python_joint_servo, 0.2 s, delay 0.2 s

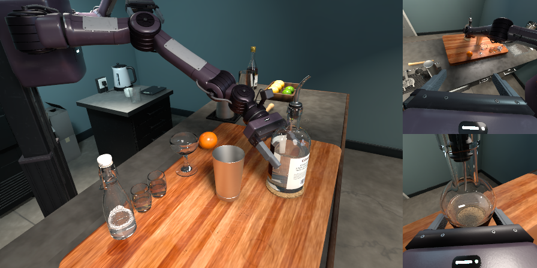R joints 89 -5 130 56 -10 21 78, 669 -595 144, 28 -82 -50, -94 -33 0, 92. L joints 82 68 -43 127 -65 29 -80, 418 86 447, 23 -78 -58, -94 -33 7, 110. Torso joints 883. Camera 327 -1044 495, 22 86 -47, 96 -27 -4
right.servo_j([1.552, -0.086, 2.268, 0.975, -0.178, 0.363, 1.361])
right.gripper.move(0.092)
left.servo_j([1.430, 1.194, -0.748, 2.222, -1.134, 0.510, -1.401])
left.gripper.move(0.110)
torso.move(0.883)

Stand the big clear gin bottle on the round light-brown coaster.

right.servo_j([1.518, -0.097, 2.225, 0.965, -0.151, 0.368, 1.412])
right.gripper.move(0.081)
left.servo_j([1.431, 1.195, -0.747, 2.222, -1.135, 0.513, -1.400])
torso.move(0.882)
